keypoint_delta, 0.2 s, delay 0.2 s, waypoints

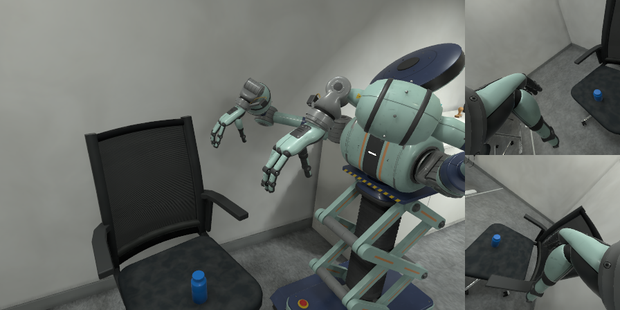R -10 425 1068, 0 100 1, -92 1 -40, 96, tips 15 -12 123, 21 106 124, 4 106 125, -13 107 122. L 128 338 622, 0 100 0, 91 0 40, 96, tips 15 12 123, 21 -106 124, 4 -106 125, -13 -107 122. Camera 1388, 0 41 91, 100 0 0

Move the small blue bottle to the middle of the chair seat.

R470558422499501501500500499t500500500 L500501499
